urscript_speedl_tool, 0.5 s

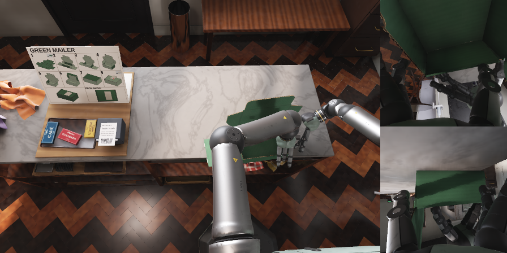R 487 1038 419, -75 58 -30, 37 0 -93, 126, tips 0 -76 145, 23 103 129, 0 74 147, -23 102 129. L 449 1009 354, 32 95 7, 15 -12 98, 126, tips 0 76 145, 23 -102 129, 0 -74 147, -23 -102 129. Base. Camera 1940, 1 92 40, 100 -1 0

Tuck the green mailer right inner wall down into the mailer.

speedl(in_tool([-0.005, 0.029, 0.013, 0.00, 0.00, 0.00]), a=5) # right
rq_move(0) # right
set_thumb([0.000, 0.000, 0.000]) # right
set_index([0.000, 0.000, 0.000]) # right
set_middle([0.000, 0.000, 0.000]) # right
set_ring([0.000, 0.000, 0.000]) # right
speedl(in_tool([0.000, 0.000, 0.000, 0.00, 0.00, 0.00]), a=5) # left
rq_move(17) # left
set_thumb([0.000, 0.002, 0.000]) # left
set_index([0.000, 0.000, 0.000]) # left
set_middle([0.000, 0.000, 0.000]) # left
set_ring([0.000, 0.000, 0.000]) # left
set_base([0.000, 0.000, 0.000])
